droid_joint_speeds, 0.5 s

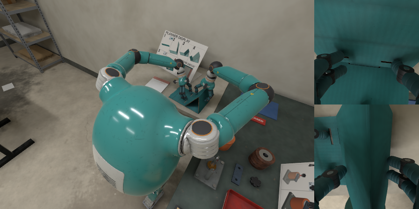R joints 100 43 -88 85 -78 72 -30, 506 -61 937, 0 10 -100, 2 -99 -10, 60, tips 0 -39 145, 12 38 147, -12 38 146. L joints 80 46 -75 82 -70 58 45, 508 36 884, -6 -53 -84, 100 1 -8, 69, tips 0 46 146, 12 -42 147, -12 -38 147. Torso joints 479. Base. Camera -276 -271 1633, 55 41 -73, 63 -78 4

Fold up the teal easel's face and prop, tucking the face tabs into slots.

[-0.10, 0.01, 0.00, -0.01, -0.02, -0.10, -0.04, 0.53, 0.000, 0.000, 0.000, 0.000, 0.000, 0.000, 0.000, 0.000, 0.000, 0.00, 0.00, 0.00, -0.01, 0.00, 0.00, -0.01, 0.52, 0.000, -0.012, -0.002, 0.000, 0.000, 0.000, 0.000, 0.000, 0.000, 0.000, 0.000, 0.000, 0.000]
